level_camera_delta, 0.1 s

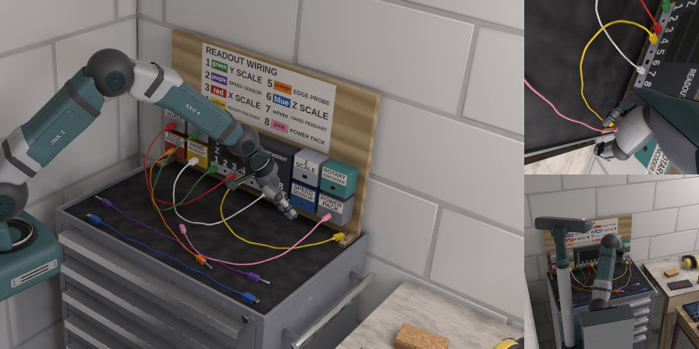R 135 1009 1656, 67 64 -37, 0 50 87, 21, tips 13 11 124, 21 54 125, 5 40 64. Base. Camera 1118, 3 48 88, 100 -6 0

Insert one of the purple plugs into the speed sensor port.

R487498486508516506501i500500500m500500501 B500500500
